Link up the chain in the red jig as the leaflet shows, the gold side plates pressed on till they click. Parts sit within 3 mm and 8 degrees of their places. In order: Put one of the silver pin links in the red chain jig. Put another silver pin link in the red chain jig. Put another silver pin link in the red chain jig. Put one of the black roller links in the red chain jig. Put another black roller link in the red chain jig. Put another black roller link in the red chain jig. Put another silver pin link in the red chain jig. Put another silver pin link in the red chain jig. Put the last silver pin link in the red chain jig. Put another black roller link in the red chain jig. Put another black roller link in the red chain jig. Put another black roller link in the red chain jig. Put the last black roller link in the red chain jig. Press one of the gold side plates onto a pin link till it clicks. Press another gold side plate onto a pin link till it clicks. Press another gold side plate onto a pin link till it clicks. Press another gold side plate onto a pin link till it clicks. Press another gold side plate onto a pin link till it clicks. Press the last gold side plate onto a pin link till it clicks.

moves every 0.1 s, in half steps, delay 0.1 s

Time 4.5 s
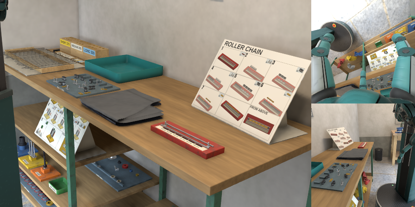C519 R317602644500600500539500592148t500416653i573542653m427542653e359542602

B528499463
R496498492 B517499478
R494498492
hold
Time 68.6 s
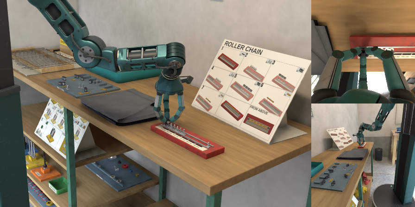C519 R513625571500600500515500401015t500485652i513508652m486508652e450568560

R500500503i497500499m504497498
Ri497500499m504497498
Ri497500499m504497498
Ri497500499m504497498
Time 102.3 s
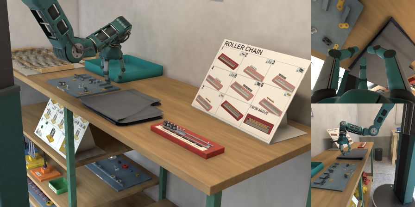C519 R452619662500600500571500430026t500479652i518511653m482511653e426574598

R405504559501484501500
R402504556501482501500
R401506555501482501500
R399506553501484501500
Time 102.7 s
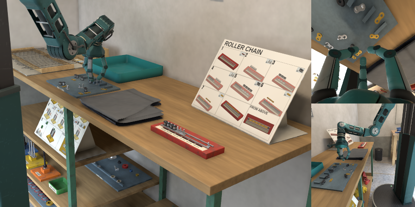C519 R431620674500600499580499439026t500479652i518511653m482511653e419573604

R398508552501484501500
R395508549500484500500
R396508548501484501500
R408510542501486501500
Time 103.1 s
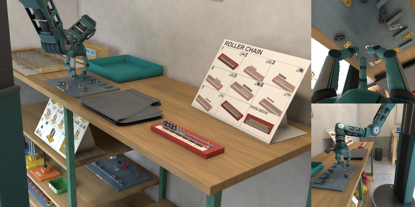C519 R410622685500600499586499449026t500479652i518511653m482511653e411571611

R424510536501488501500
R450508524501490501500
R471506513
R487504505
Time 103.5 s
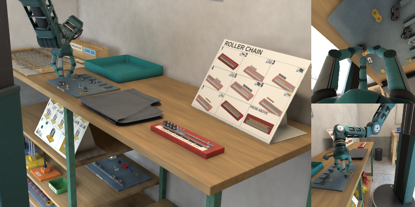C519 R396624691500600500590500456026t500479652i518511653m482511653e405567618

hold
hold
hold
hold
hold
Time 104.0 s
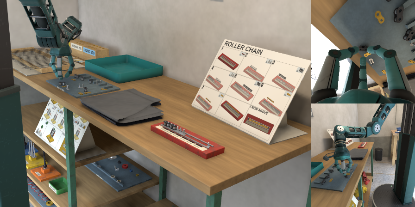C519 R395624692500600500590500456026t500479652i518511653m482511653e404566618

hold
R499514501500496500500
R499528501500494500500
R499532501500494500500
R499526501
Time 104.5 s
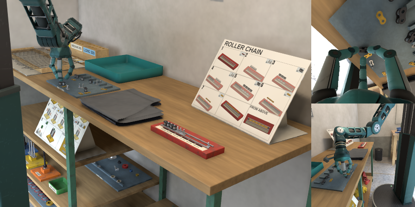C519 R394627692500600500591500458026t500479652i518511653m482511653e405566619

R500516500
hold
R500502500
Rt500502500i497499500m503498500
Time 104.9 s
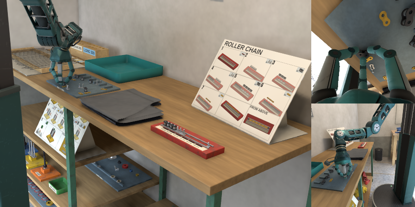C519 R394631692500600500592500460026t500479652i518511653m482511653e405565620

R500500500t500505500i496497500m505497500
hold
Rt500505500i495497500m505497500
Rt500505500i495497500m505497500
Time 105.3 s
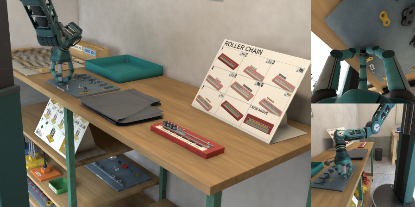C519 R394631692500600500592500460019t500483652i515509653m485509653e405565620

Rt500501500i499499499m502499499
Rt500502498i496498497m505497497
hold
hold
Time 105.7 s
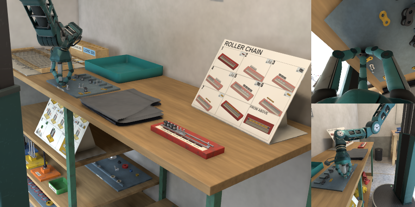C519 R394631692500600500592500460016t500484653i514508653m486508653e405565620

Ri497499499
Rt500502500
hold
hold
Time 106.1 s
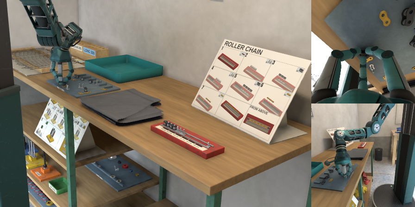C519 R394631692500600500592500460016t500484652i514508652m486508653e405565620

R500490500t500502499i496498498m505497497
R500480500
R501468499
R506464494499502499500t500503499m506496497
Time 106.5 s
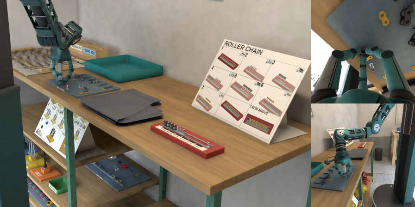C519 R394629692500600500592500460015t500484652i513508652m486508653e405566619

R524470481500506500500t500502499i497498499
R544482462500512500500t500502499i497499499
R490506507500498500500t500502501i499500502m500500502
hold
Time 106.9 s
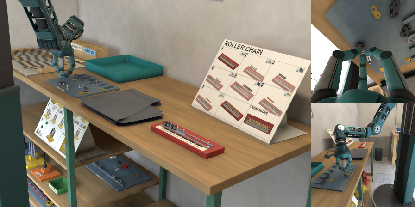C519 R399623688500600500590500456006t500487651i509505650m492505650e406569615

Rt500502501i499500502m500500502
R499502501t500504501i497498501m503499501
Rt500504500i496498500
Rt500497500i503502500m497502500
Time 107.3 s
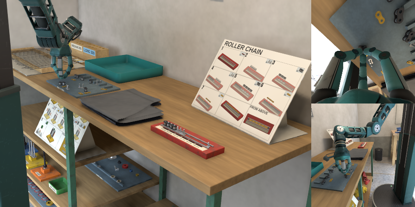C519 R395625692500600500591500459004t500490652i509505653m491505652e405566618

R501498499500510500500t500490500i508505500m491505500
R500500503500520500500t500489500i510506500m490506500
R497500506500528500500t500492500
R497500506500532500500
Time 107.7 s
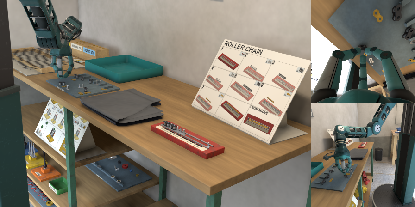C519 R395624691500600500588500453016t500483653i514508653m486508652e404567617

R497498506500534500500i502501500
R499500504500534500500
R500500506500532500500
R500500506500532500500
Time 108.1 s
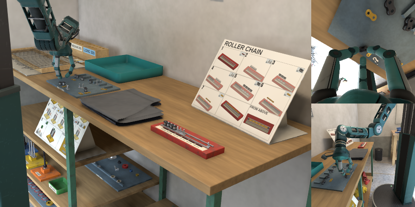C519 R395624693500600500574500433025t500480652i518510653m482510653e403569615

R497500506500530500500
R497500503500526500500
R499500501501518499500
R501500501501512499500
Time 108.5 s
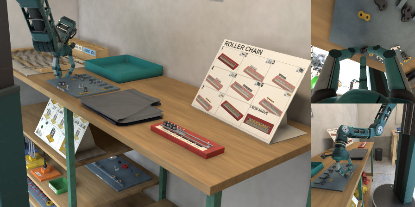C519 R394624694499600500558500419025t500480652i518510653m482510653e402570614

hold
hold
hold
hold
hold
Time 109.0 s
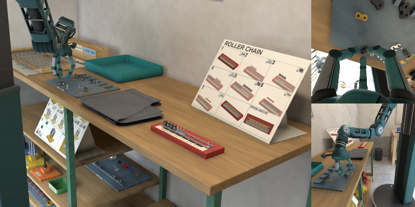C519 R395624694500600500554500416025t500480652i518510653m482510653e401570613

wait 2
R499500499500484500500
R500500497500470500500
R500500497500464500500
R498502496500464500500
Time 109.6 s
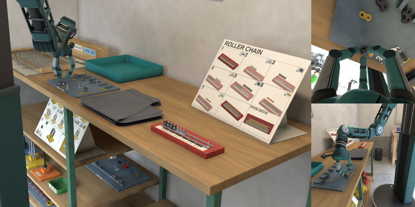C519 R395624694500600500565500424025t500480652i518510653m482510653e402570614

R500502494499462501500
R501502496499462501500
R500500497500464500500
R498504496500466500500
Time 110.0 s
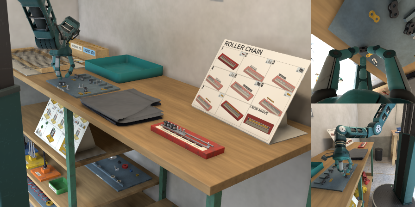C519 R394625693500600500583500444025t500480652i518510653m482510653e404568617

R500514497500478500500
R500524497
R501528499
R500524500
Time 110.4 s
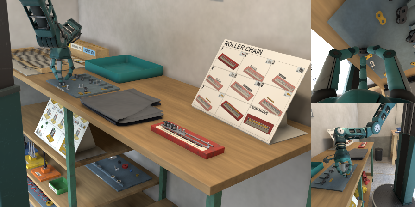C519 R394628692500600500590500456025t500480652i518510653m482510653e404566619

R500516500
hold
R500502500
Rt500503500i497498500m503498500
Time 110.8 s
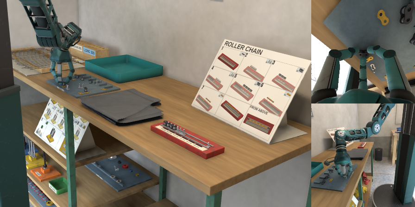C519 R394631692500600500590500455025t500480652i518510653m482510653e404566619

Rt500505500i495497500m505497500
hold
Rt500505500i495497499m505497499
Rt500501500i498499499m502499499
Rt500502498i495497497m505497497
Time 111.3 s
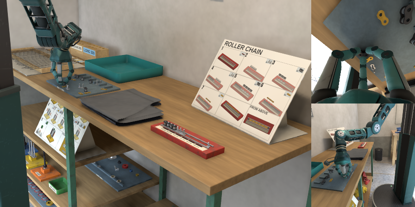C519 R394631692500600500589500455017t500484653i514508653m485508653e404566619

Rt500502498
Ri496498498
hold
hold
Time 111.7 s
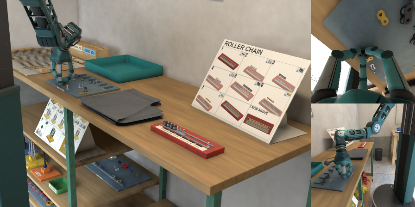C519 R394631692500600500589500455015t500484652i513508652m486508653e404566619

R500490500
R500480500
R501470499
R506464494
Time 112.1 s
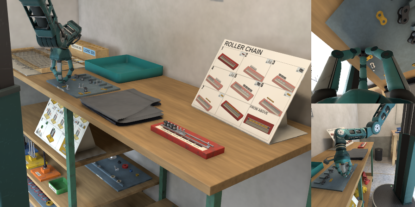C519 R394629692500600500589500455015t500484652i513508652m486508653e404566619

R524470478499506501500
R544480462499512501500
R567488445500516500500
R580490433500516500500
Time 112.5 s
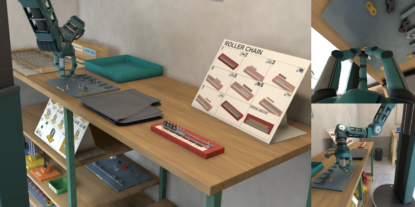C519 R401623687499600500587501450015t500484652i513508652m486508653e406569614

R587494426500516500500
R587494426499518499500
R586494424499518499500
R586494424499518499500
